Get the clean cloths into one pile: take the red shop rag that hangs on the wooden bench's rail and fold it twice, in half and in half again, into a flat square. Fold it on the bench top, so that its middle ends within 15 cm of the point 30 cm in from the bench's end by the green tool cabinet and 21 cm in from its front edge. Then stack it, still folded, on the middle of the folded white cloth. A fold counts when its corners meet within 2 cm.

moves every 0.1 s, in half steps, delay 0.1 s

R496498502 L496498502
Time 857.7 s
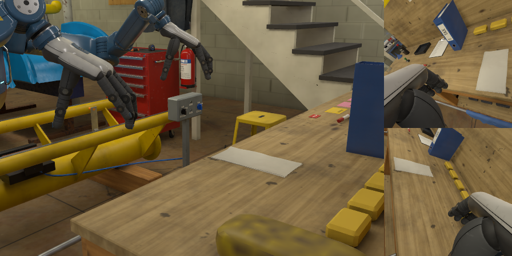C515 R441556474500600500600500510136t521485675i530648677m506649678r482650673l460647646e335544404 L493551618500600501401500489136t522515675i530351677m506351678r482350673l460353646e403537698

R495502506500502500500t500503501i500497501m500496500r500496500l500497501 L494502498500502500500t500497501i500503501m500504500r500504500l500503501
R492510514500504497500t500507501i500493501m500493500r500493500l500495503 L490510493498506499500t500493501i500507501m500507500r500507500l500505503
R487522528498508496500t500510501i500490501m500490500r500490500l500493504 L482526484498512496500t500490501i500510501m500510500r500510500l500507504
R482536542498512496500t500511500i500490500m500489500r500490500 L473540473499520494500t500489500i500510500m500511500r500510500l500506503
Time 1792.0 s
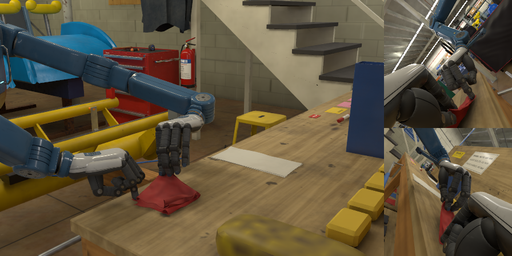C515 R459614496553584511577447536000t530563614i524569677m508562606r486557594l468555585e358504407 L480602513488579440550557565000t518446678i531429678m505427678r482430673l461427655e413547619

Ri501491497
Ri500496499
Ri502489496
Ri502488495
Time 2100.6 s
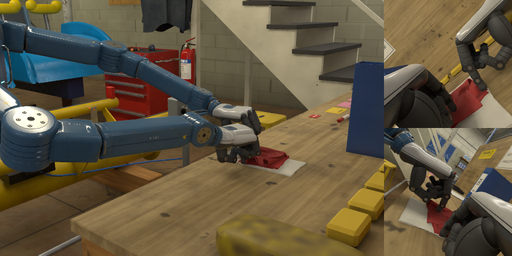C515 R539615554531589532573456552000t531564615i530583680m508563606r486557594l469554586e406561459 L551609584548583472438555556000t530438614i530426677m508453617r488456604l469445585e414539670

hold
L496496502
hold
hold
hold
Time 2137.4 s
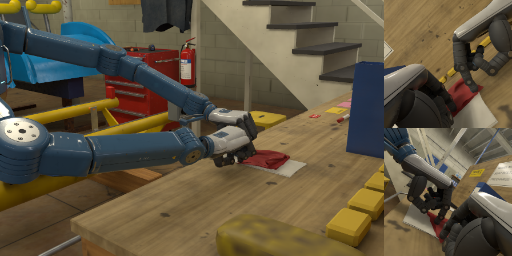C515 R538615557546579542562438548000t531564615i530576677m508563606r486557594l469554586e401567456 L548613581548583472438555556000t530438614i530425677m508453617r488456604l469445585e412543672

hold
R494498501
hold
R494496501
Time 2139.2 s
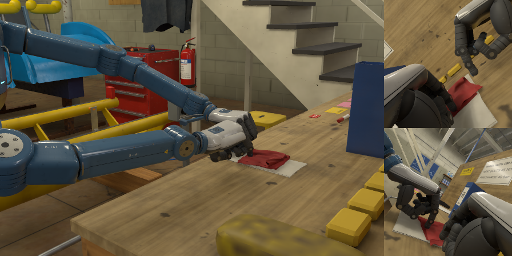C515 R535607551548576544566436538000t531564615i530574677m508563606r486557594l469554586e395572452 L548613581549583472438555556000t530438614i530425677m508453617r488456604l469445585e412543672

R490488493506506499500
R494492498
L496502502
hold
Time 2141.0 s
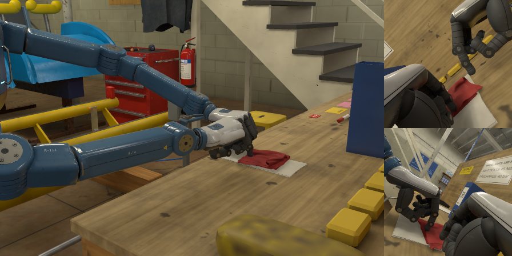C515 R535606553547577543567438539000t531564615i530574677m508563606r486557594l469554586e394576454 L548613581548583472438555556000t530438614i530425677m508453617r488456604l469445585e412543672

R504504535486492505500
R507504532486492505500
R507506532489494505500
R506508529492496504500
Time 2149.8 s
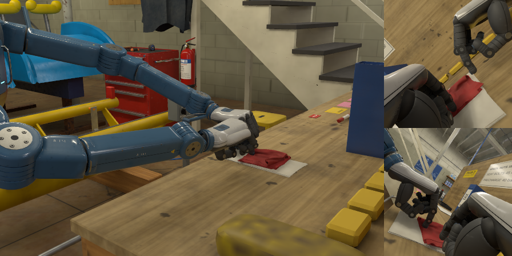C515 R539607554548576543563436543000t531564615i530574677m508563606r486557594l469554586e399569455 L550613585548583472438555556000t530438614i530425677m508453617r488456604l469445585e413542672

R496506522496498502500
R497506528496496499500
R498508530496496499500
R499508529494498501500
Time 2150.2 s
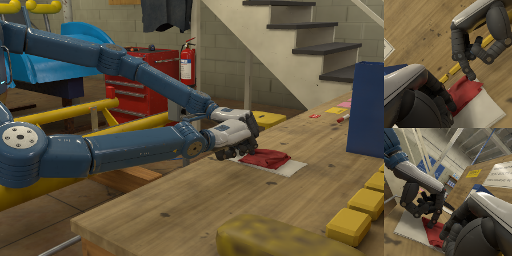C515 R539609558547577543563437546000t531564615i530574677m508563606r486557594l469554586e400570457 L550613585548583472438555556000t530438614i530425677m508453617r488456604l469445585e413542672

R498506523
R496504516497498500500
hold
hold
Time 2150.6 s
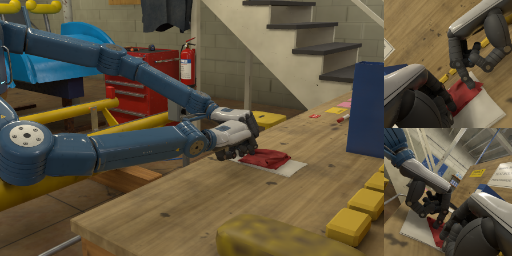C515 R539611562545579541562439549000t531564615i530574677m508563606r486557594l469554586e402570461 L550613585548583472438555556000t530438614i530425677m508453617r488456604l469445585e413542672

hold
hold
R496496505
R496500505
R496502505
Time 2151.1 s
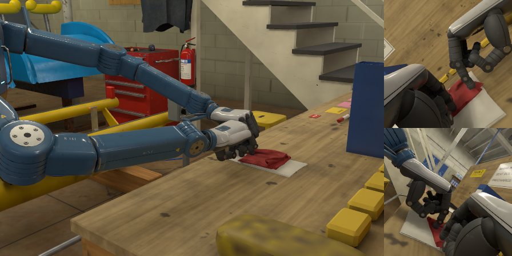C515 R540611562545579542562439549000t531564615i530574677m508563606r486557594l469554586e403570461 L550613585548583472438555556000t530438614i530425677m508453617r488456604l469445585e413542672

R495504504
R495506504
R496506505
R496506505
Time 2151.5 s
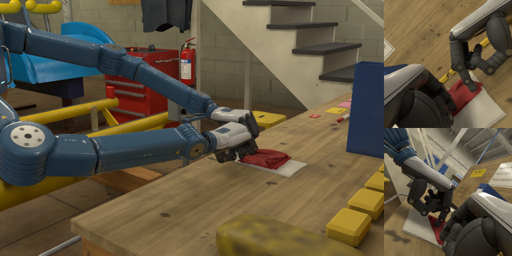C515 R540613562545579542562439549000t531564615i530574677m508563606r486557594l469554586e403571461 L550613585548583472438555556000t530438614i530425677m508453617r488456604l469445585e413542672

R498506503
hold
R495500504
hold
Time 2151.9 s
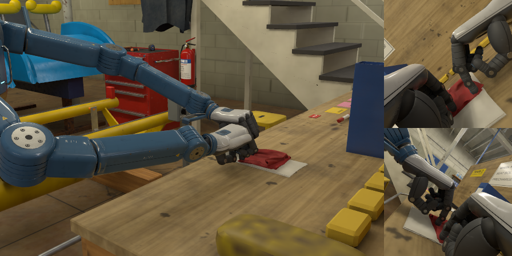C515 R540615562545579542562439548000t531564615i530574677m508563606r486557594l469554586e403572462 L550613585548583472438555556000t530438614i530425677m508453617r488456604l469445585e413542672

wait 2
L496498502
L496496502
L497494500
L496494499
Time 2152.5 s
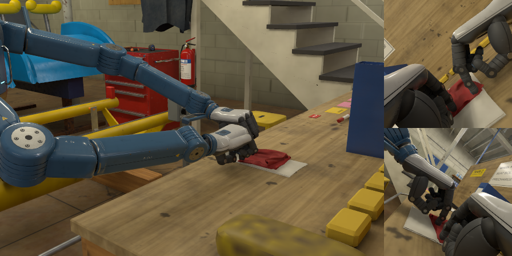C515 R540615562545579542562438548000t531564615i530574677m508563606r486557594l469554586e402572462 L550613585548583472438555556000t530438614i530425677m508453617r488456604l469445585e413542672

L494496498
hold
L494496498
L494496498
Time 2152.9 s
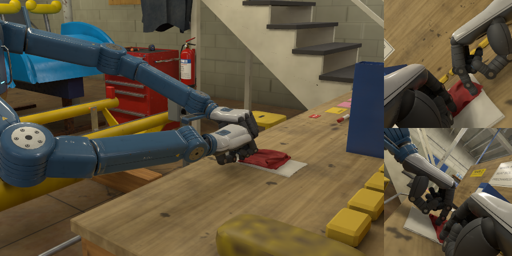C515 R540615562545579542562438548000t531564615i530574677m508563606r486557594l469554586e402572462 L549613584548583472438555556000t530438614i530426677m508453617r488456604l469445585e413542672

L494498498
L493498500
R496500505 L493498500
L494498498
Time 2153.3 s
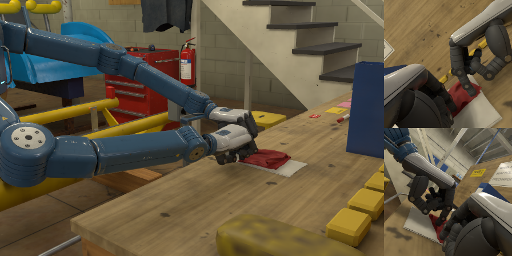C515 R540615562545579542562438548000t531564615i530574677m508563606r486557594l469554586e402572462 L548612584548583472438555556000t530438614i530426677m508453617r488456604l469445585e412542673

hold
hold
R495500504
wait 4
L496496499
L494496498
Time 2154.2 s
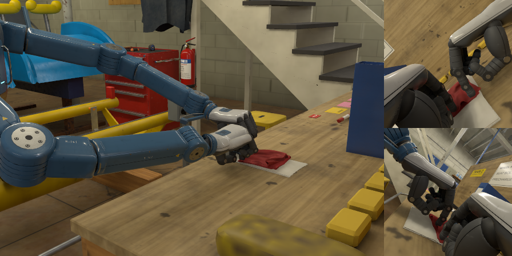C515 R540615562545579542562438548000t531564615i530574677m508563606r486557594l469554586e402572462 L548613583548583472438555556000t530438614i530426677m508453617r488456604l469445585e412542673

L494498498
L496498499
L496498499
L494498498
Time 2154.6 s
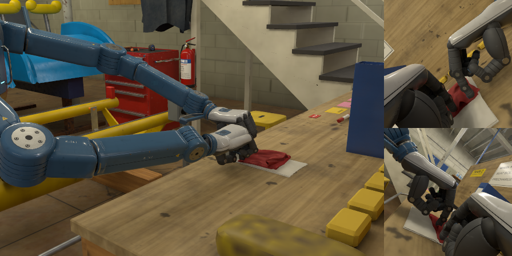C515 R540615562545579542562438548000t531564615i530574677m508563606r486557594l469554586e402572462 L547612582548583472438555556000t530438614i530426677m508453617r488456604l469445585e412542673

L494498498
L496498499
L496498499
hold
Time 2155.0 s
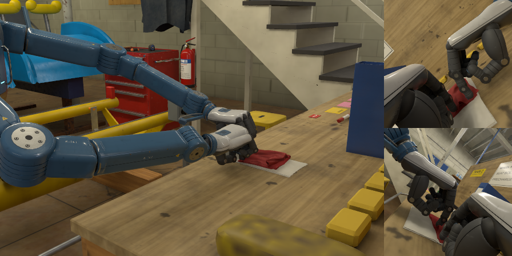C515 R540615562545579542562438548000t531564615i530574677m508563606r486557594l469554586e402572462 L547612582548583472438555556000t530438614i530426677m508453617r488456604l469445585e412542673

hold
L497498500
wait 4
L498500503
L498502503
L498502503
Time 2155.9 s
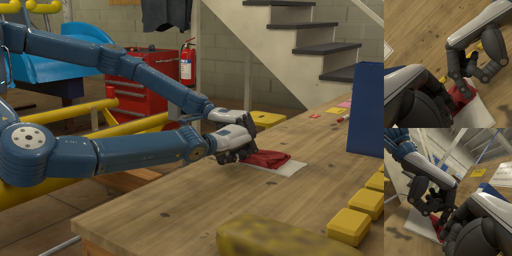C515 R540615562545579542562438548000t531564615i530574677m508563606r486557594l469554586e402572462 L547613581548583472438555556000t530438614i530426677m508453617r488456604l469445585e412542673

L499502504
hold
L501500506
L503500507
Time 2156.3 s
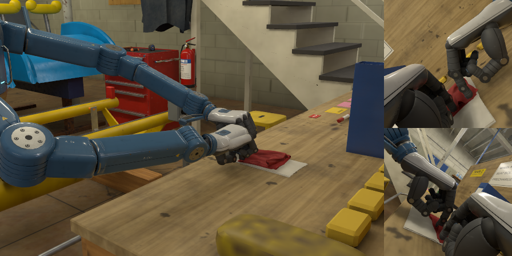C515 R540615562545579542562438548000t531564615i530574677m508563606r486557594l469554586e402572462 L547613582548583472438555556000t530438614i530426677m508453617r488456604l469445585e412543673

L503500507
L501500506
L501500506
L501500506
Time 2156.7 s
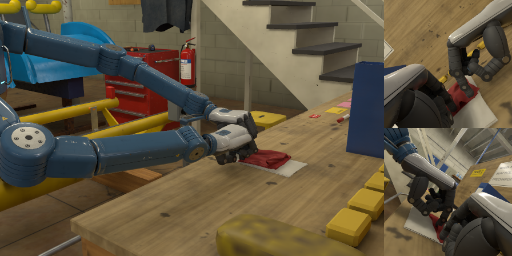C515 R540615562545579542562438548000t531564615i530574677m508563606r486557594l469554586e402572462 L548613583548583472438555556000t530438614i530425677m508453617r488456604l469445585e412542672

hold
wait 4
R495498504
R493496503
R493496503
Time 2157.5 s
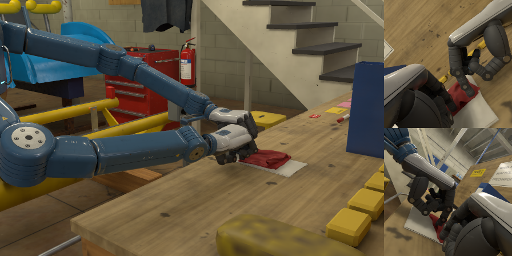C515 R540615562545579542562438548000t531564615i530575677m508563606r486557594l469554586e402572462 L548613583548583472438555556000t530438614i530425677m508453617r488456604l469445585e412542672

R493496503
R492496501
hold
R493496500
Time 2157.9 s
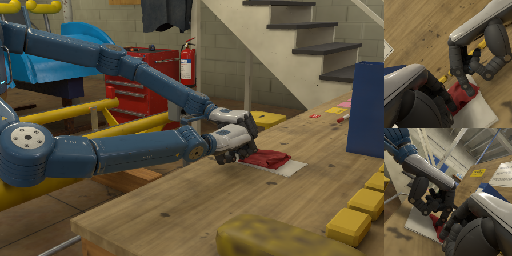C515 R539615562545579542562439549000t531564615i530575677m508563606r486557594l469554586e402571462 L548613583548583472438555556000t530438614i530425677m508453617r488456604l469445585e412542672

hold
R493496500
R493496500
hold
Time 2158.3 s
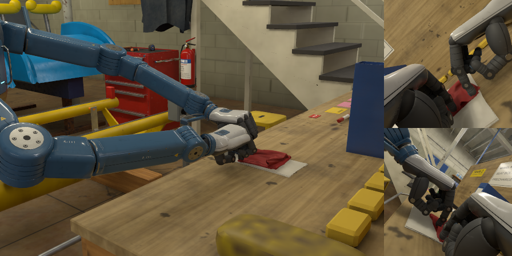C515 R539615561545579542562439549000t531564615i530575677m508563606r486557594l469554586e402571461 L548613583548583472438555556000t530438614i530425677m508453617r488456604l469445585e412542672

hold
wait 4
R494496501
hold
R494496501
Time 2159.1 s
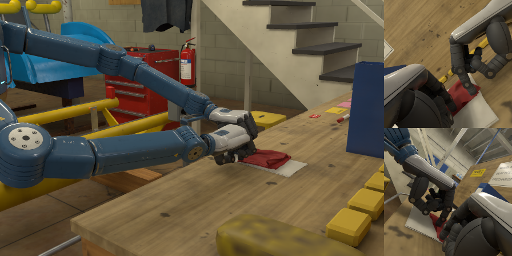C515 R539615561545579542562439549000t531564615i530575677m508563606r486557594l469554586e401571461 L548613583548583472438555556000t530438614i530425677m508453617r488456604l469445585e412542672

R494496501
R493498500
R493498500
hold
